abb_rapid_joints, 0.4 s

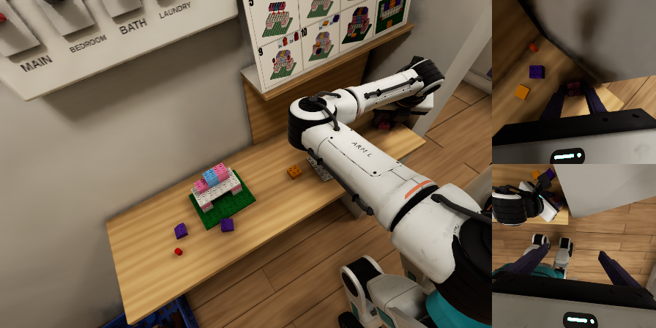R joints 117 52 -78 125 -56 106 -100, 299 -197 282, 0 0 -100, 0 -100 0, 128. L joints 80 7 -96 96 61 -72 58, 455 -91 16, 31 -21 -93, -58 -81 0, 45. Torso joints 284. Base. Camera 81 463 652, 56 -13 -82, -39 -91 -13
T_ROB_R: MoveAbsJ [117.5,52.2,-78.5,125.1,-56.1,106.1,-100.3], vmax, fine, tool0;
T_ROB_R: g_MoveTo 128.0;
T_ROB_L: MoveAbsJ [79.8,7.4,-96.0,95.9,60.5,-71.6,57.9], vmax, fine, tool0;
T_ROB_L: g_MoveTo 45.5;
Set_torso [284.1];
Set_base [0.0,0.0,0.0];

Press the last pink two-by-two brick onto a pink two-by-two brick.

T_ROB_L: MoveAbsJ [79.7,7.6,-95.9,95.9,60.6,-71.5,57.9], vmax, fine, tool0;
T_ROB_L: g_MoveTo 0.0;
Set_base [0.1,-0.1,0.0];
